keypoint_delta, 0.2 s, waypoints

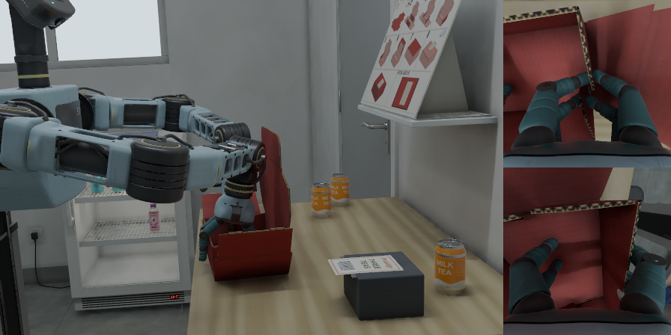R -72 404 1180, -23 97 -1, -97 -23 -4, 80, tips 18 -48 131, 19 48 131, -19 48 131, -19 -48 131. L -51 397 1342, 1 100 -1, -4 1 100, 0, tips 18 14 132, 19 -1 124, -19 -11 127, -19 3 122. Base. Camera 433, -1 18 98, 100 5 0

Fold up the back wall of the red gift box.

R503507499488500500498496501t500503500i500500500m500497500r500499500 L503504501498499505498499496t500496499i500515490m500519490r500487493 B500500500
